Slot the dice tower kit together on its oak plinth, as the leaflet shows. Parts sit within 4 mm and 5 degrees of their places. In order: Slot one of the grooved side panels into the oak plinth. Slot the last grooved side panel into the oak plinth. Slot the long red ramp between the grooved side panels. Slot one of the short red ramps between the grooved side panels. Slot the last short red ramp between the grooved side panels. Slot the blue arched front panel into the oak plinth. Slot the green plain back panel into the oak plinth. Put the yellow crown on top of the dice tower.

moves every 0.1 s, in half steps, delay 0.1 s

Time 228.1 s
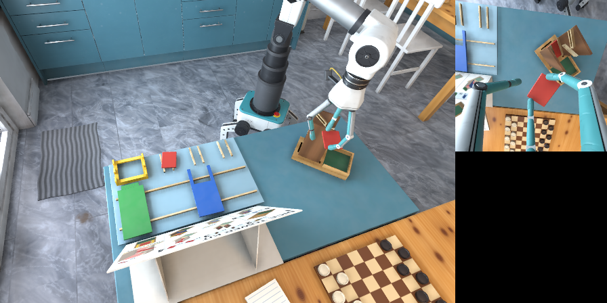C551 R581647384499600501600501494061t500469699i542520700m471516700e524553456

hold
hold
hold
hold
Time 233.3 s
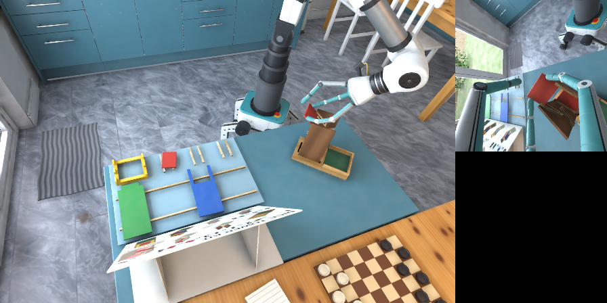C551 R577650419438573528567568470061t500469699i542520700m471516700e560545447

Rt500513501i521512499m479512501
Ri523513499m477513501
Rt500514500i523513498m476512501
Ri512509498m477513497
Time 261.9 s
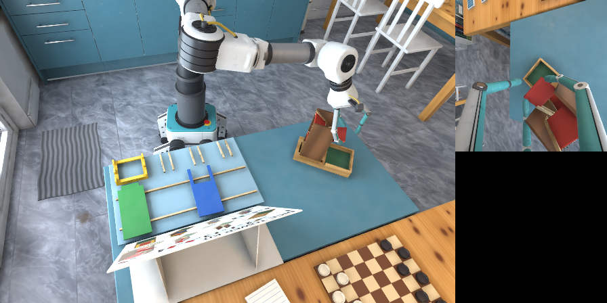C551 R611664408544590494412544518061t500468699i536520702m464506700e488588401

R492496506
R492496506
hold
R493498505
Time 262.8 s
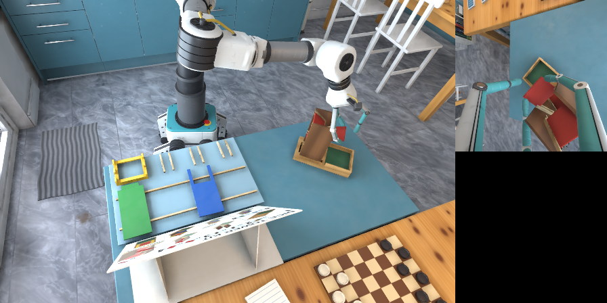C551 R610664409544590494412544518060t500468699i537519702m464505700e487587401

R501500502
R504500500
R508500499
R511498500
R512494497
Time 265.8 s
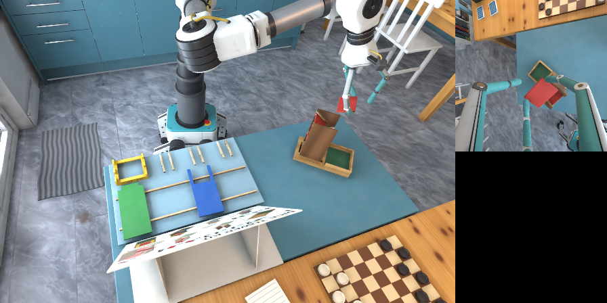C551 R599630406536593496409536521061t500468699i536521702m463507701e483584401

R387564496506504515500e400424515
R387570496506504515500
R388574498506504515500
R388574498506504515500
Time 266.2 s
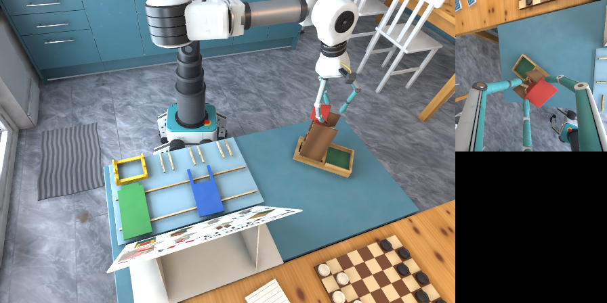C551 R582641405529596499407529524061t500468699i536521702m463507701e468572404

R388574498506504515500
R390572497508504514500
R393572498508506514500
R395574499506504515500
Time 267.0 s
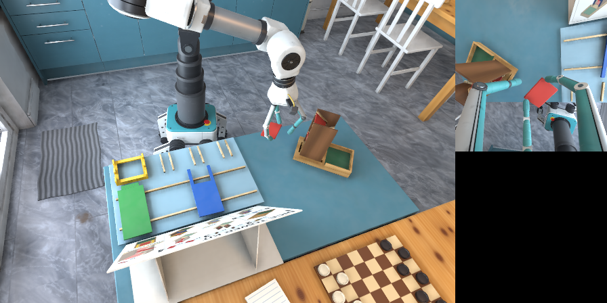C551 R549665404515599505406513530061t500468699i536521702m463507701e451562411

R390580504506504513500
R392580501506504513500
R389580500506504515500
R393576498506504513500e483498507
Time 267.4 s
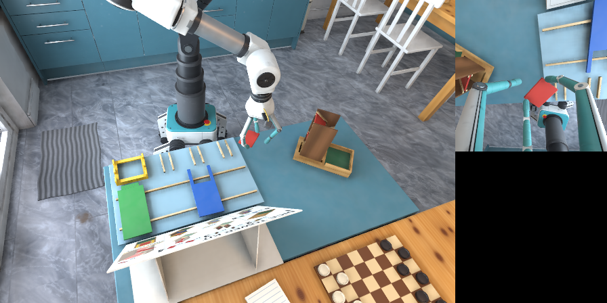C551 R534677405509599507406507532061t500468699i536521702m463507701e447559413

R404566500505504511500
R424552500502502510500
R451532502501502508500
R473516503
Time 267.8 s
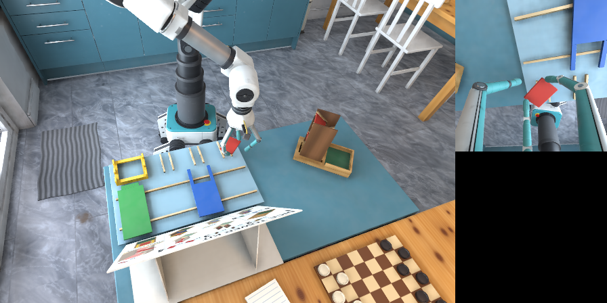C551 R519687404503599510406500534061t500468699i536521702m463507701e445558415

hold
hold
hold
hold
hold
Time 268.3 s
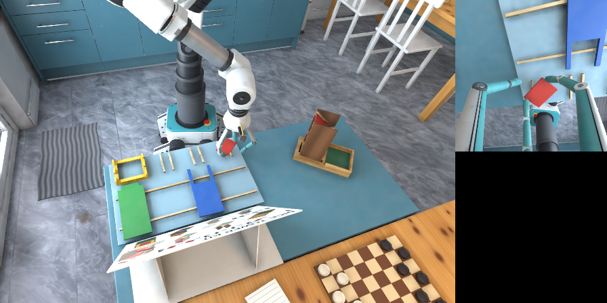C551 R517688405502599510406498534061t500468699i536521702m463507701e445558415

hold
R501498502
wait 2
R505516502502500504500
R511534504503498507500
R511546504504498509500
R510544502502498510500
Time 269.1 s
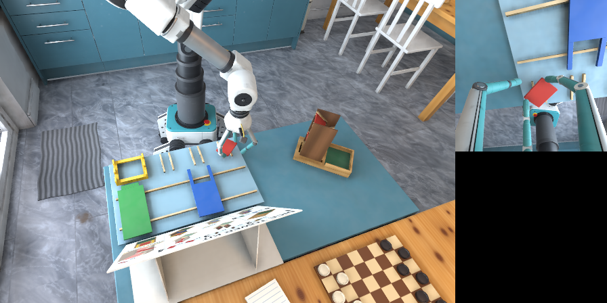C551 R518690405501599511406497534061t500468699i536521702m463507701e447559413

R503534503
R499526503
hold
R497508503
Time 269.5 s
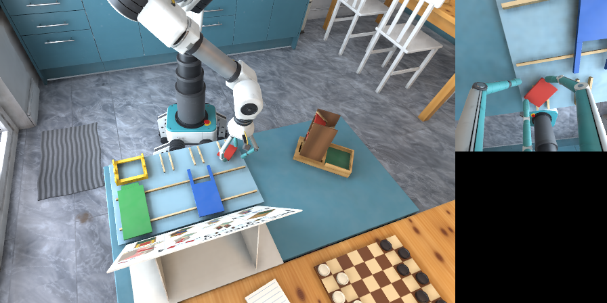C551 R519697405496599512406492533061t500468699i536521702m463507701e453563410

hold
R499500503
hold
hold
Rt500477501i519511500m479512500
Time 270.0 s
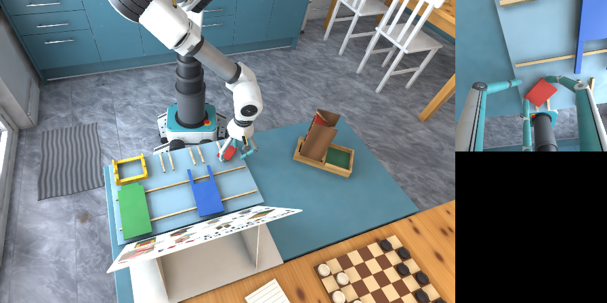C551 R518698405496599512406492533061t500468699i536522702m463507700e453563410

Ri523513499m477513500
R499500503t500478500i524512499m476512500
Rt500490499i507503498m491511499
Ri497498499m503509499
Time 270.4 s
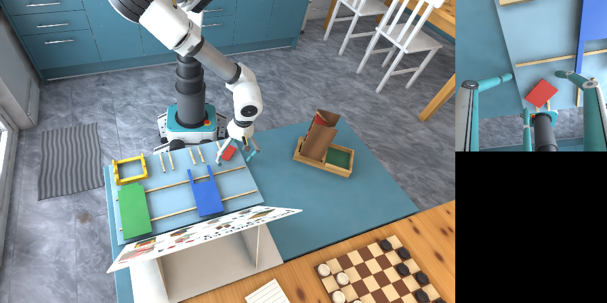C551 R518698405496599512406492533115t500441700i559534701m439523701e453563409

Ri494496499m507506499
Ri495497499m506503499
Rm503502500
hold
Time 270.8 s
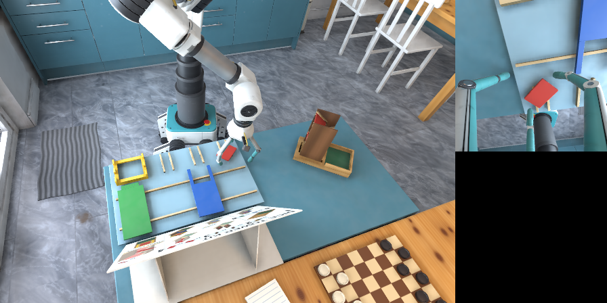C551 R518698405496599512406492533108t500439700i552530699m447529700e453563409

hold
R499500503495506498500m501500500
R500500504492512497500
R501500506487516495500
R501498506483518496500
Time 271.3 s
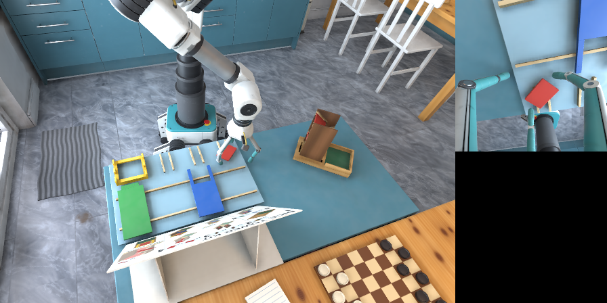C551 R519699405497599510407494536108t500439700i552530699m447530700e453563410

R501498508483518496500
R501498508486516497500
hold
R502498504495506498500
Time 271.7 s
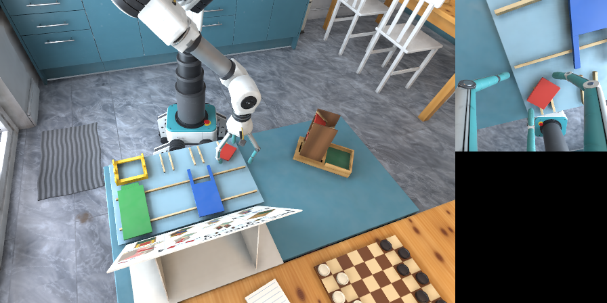C551 R519699405499600501411499546108t500439700i552530699m448530700e453561411

hold
hold
hold
hold
Ri489493500m510494500
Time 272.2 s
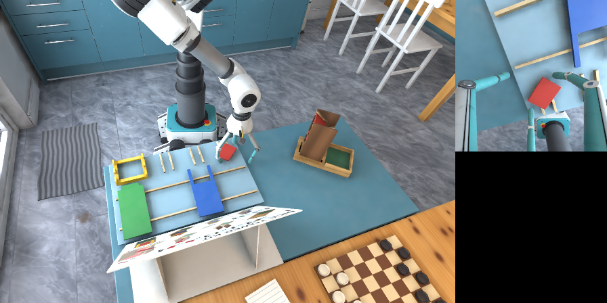C551 R519699405500600500412500547108t500439700i552530699m448530700e453561411

Ri480488500m521488500
Ri481489500m520489500
Ri483491500m518490500
Ri481493499m520491498
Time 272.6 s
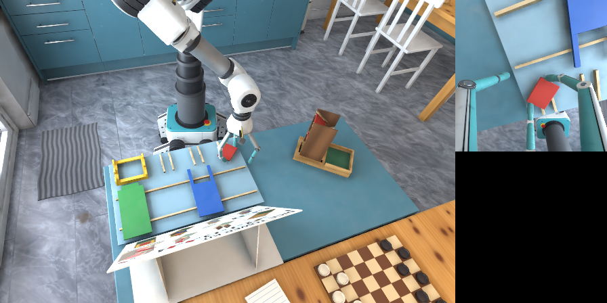C551 R519699405500600500412500547085t500439700i539519700m461519701e453561411

Rm520493498
Ri481496498m520497498
Rm519499498
hold
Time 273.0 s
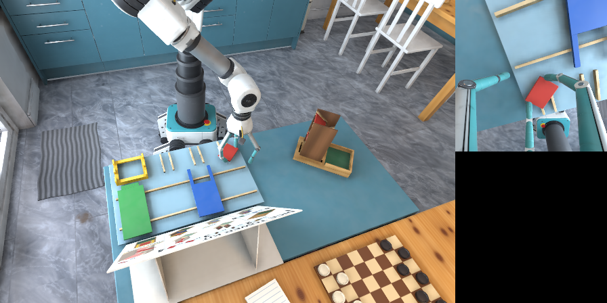C551 R519698405500600500412500547084t500439700i539518701m462516701e453561411

Ri481496498
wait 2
R499482503
R499464503
R499444503e474482516
R499434503
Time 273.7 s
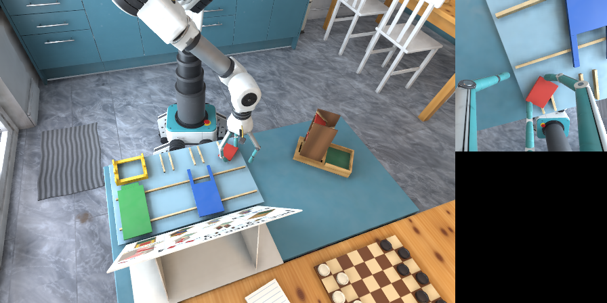C551 R519696405500600500412500547084t500439700i539517701m462517701e451559412

R502434504
R500442504
R500460504500500500500
hold
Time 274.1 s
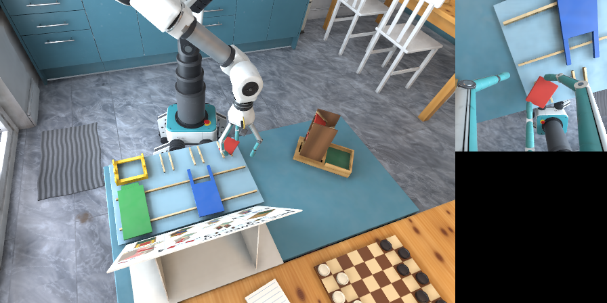C551 R520687405500600500412500547084t500439700i539517701m462517701e448556414

R499490503
hold
hold
R516482502501500497500
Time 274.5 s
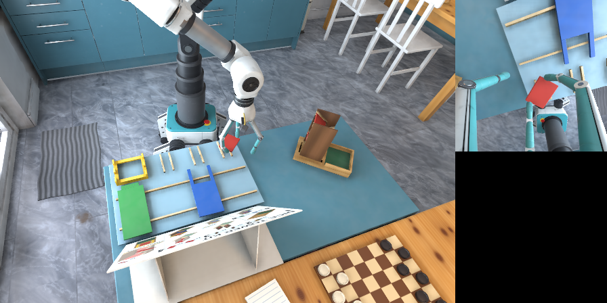C551 R520685406500600500412500547084t500439700i539517701m462517701e447555415

R538464501499498494500
R566440502500496489500
R591422504499494487500e508518488
R613406504498494486500
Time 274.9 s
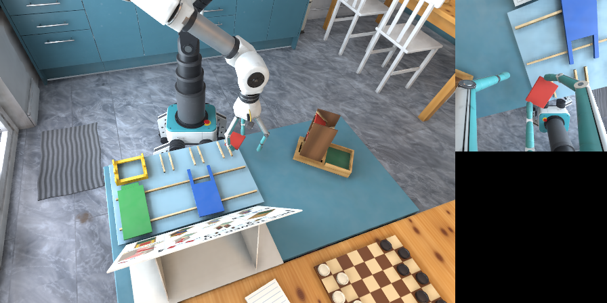C551 R528678405504600500411504545084t500439700i539517701m462517701e447555415

R627396506497492484500
R629388507497492482500
R629384507496492480500
R626384509494492481500
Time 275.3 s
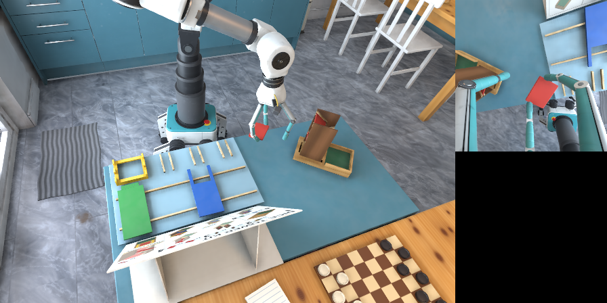C551 R548662406513599498410513542084t500439700i539517701m462517701e451559412

R626388509494492481500
R626386505491492480500
R627384502491492480500
R625380503489492479500
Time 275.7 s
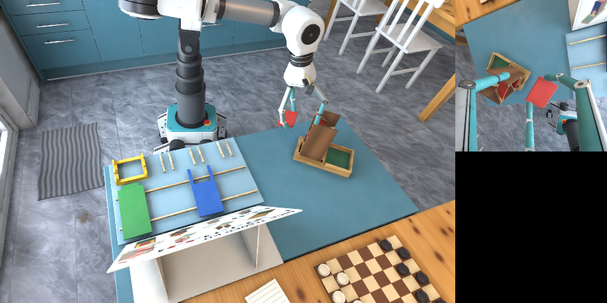C551 R569645406523597495410523537084t500439700i539517701m462517701e460564408

R625380507489492479500
R622382511486492478500e590564472
R617386515486492478500
R604400514487494480500
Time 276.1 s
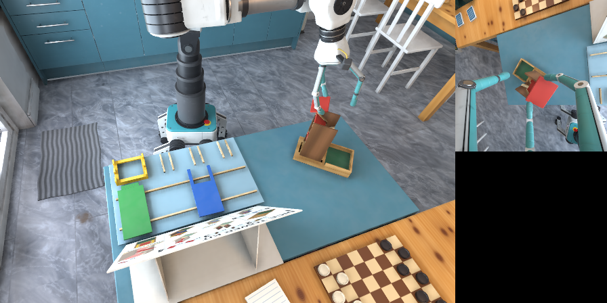C551 R589626406534594490412535531084t500439700i539517701m462517701e474573403

R592416513488496483500
R582428508489498485500
R579466507491498484500
R578516504491498484500
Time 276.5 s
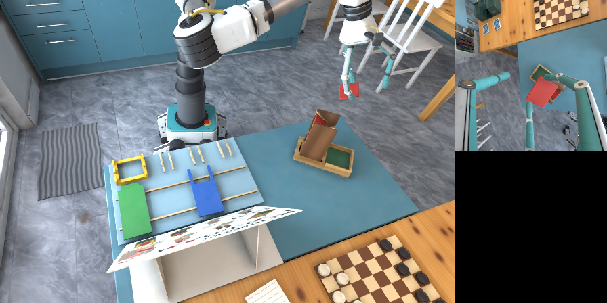C551 R604615407542590486414544526084t500439700i539517701m462517701e492591401

R568572501490500487500
R556616500491500489500
R543646499492500491500
R532658499
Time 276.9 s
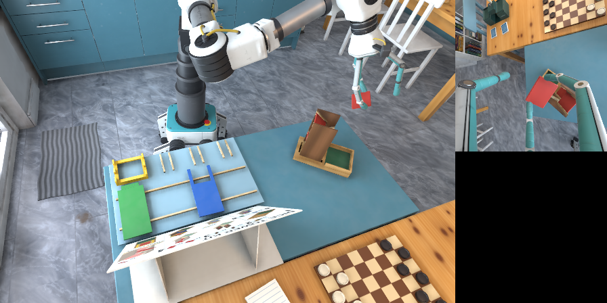C551 R614629406547586481417550524084t500439700i539517701m462517701e493593401

R519654505495498493500
R506642508
R492618512
R480590513e485476500
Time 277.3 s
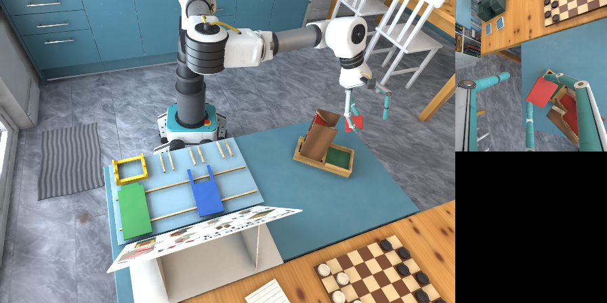C551 R617652407549585480418553523084t500439700i539517701m462517701e491588401

R477560512e482480499
R482534508499500498500
R490514507
R495504504
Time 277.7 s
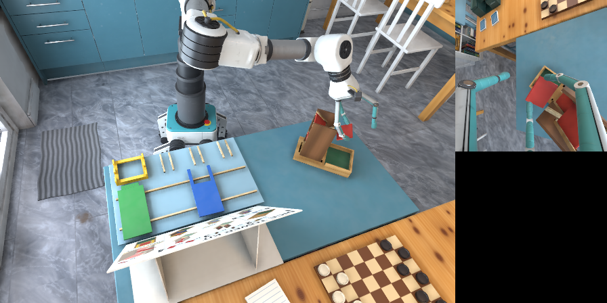C551 R614659408550584480419554522084t500439700i539517701m462517701e489586401

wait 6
R497496503
hold
hold
R496496502
hold
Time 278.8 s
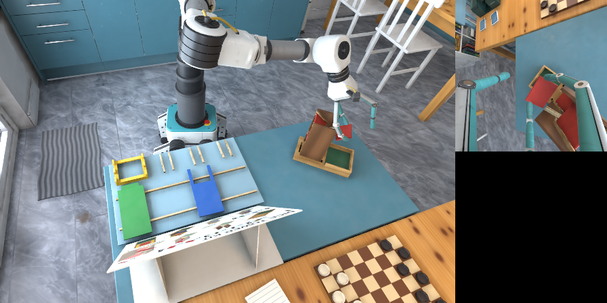C551 R614660408550584479419554522084t500439700i539517701m462517701e489586401

hold
hold
R494502502
R490504502500498500500
R488506503
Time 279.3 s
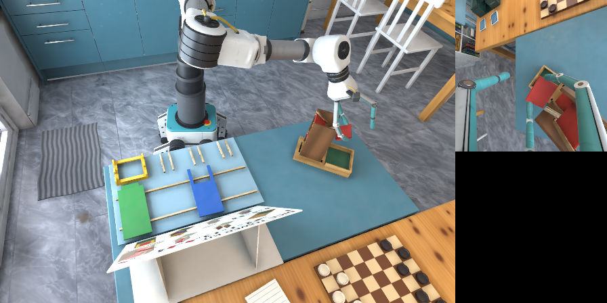C551 R614660408550584479419554522084t500439700i539517701m462517701e488585401

R488504503
R492504508
R495502509501500497500
R495500509503504497500
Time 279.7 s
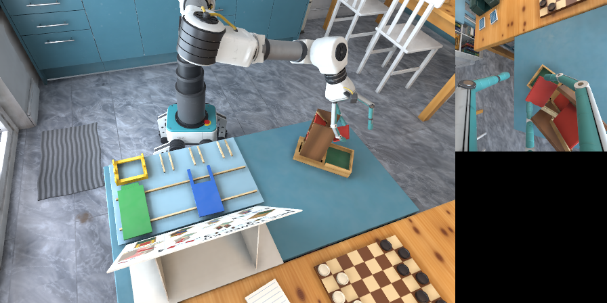C551 R612661408550584480418554522084t500439700i539517701m462517701e488583401

R493500503506508498500
R489502500507510497500
R488504498507510497500
R488506497506510498500
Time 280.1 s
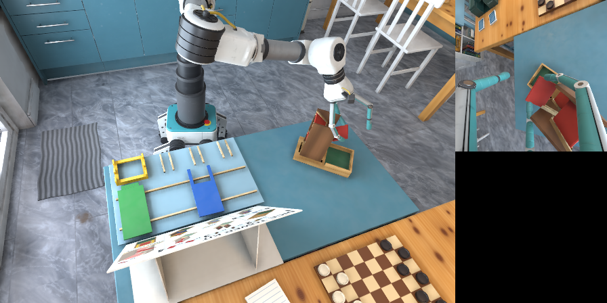C551 R612662409551584480420554526084t500439700i539517701m462517701e487582402

R488506498506508498500
R488504498
hold
R494498501
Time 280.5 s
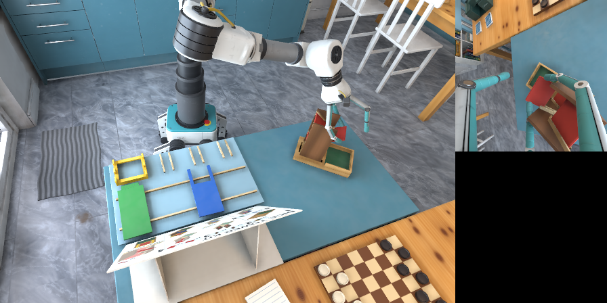C551 R610664408551584481422554531084t500439700i539517701m462517701e486580402

R496498500500502500500
R496498502
R496498502
hold
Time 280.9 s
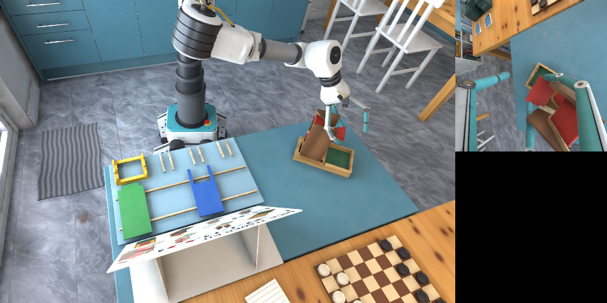C551 R610664408551584480422554531084t500439700i539517701m462517701e486580402

hold
Rt500514500i512507500m488507500
Rt500522500i523513499m477513499
Rt500519501i523513499m476513499
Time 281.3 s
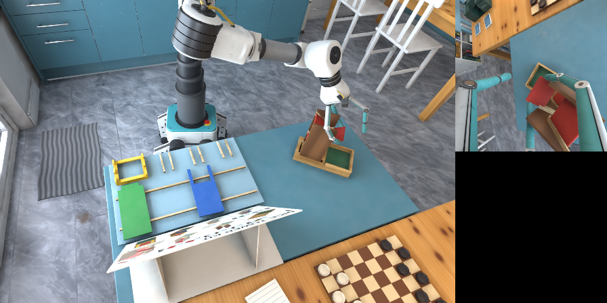C551 R610664408551584480422554532091t500453700i549524702m452524702e486580402

Rt500516501i522514497m477514497
Rt500515501i509508499m490509499
Rt500516500i502504500m498505500
Rt500516499i496501500m504500500
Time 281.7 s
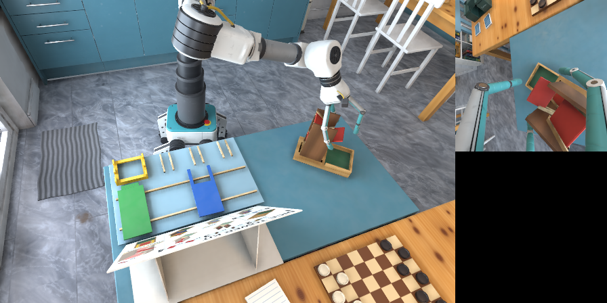C551 R610664408551584480422554532107t500475701i567537700m432538700e486580402

Rt500512499
Rm502500500
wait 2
R500508504500498500500
R499518507499498503500
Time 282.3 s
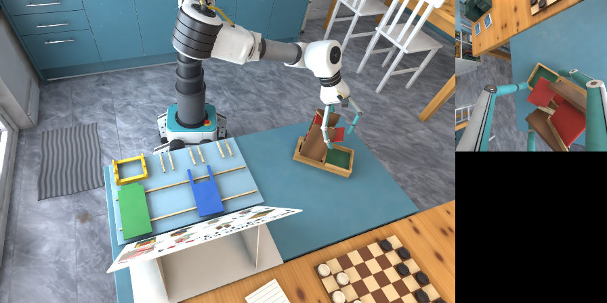C551 R610664408551584480422554532095t500487700i564537700m436537700e486580402

R493524509
R488520512500498504500
R481514512
R475508513502500504500
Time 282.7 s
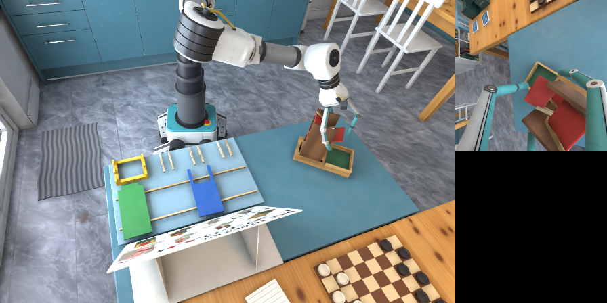C551 R609667409549585481421553531095t500487700i564537700m436537700e486581402

R472508510
R472506510
R478504509
hold
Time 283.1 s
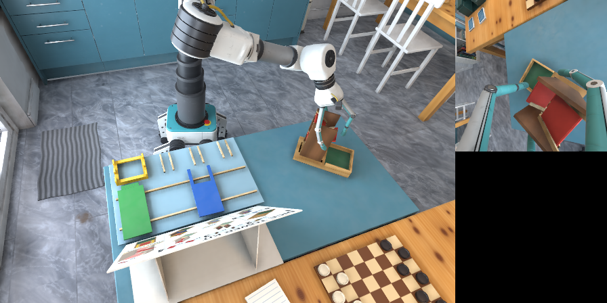C551 R605669411548585481420552531095t500487700i564537700m436537700e485578402

R493498505
R495498504
hold
hold
hold
